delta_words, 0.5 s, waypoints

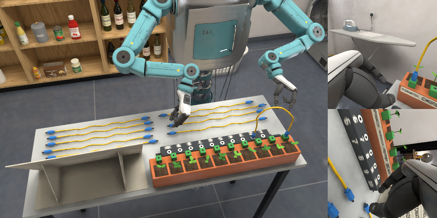R 29 902 782, -56 82 -15, 22 -3 -98, 14, tips 15 26 124, 15 67 125, 6 43 75. L 494 855 818, -24 66 -71, -88 16 45, 14, tips 15 -26 124, 15 -68 125, 7 -43 74. Base. Camera 987, -1 72 69, 100 1 0

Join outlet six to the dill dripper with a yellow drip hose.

R up 1 tipaway 0 open 1i500501500m500500500 L left 17 down 17 away 36 tipaway 20 cw 13 tipright 23 open 1t500500500i500500500m500500500
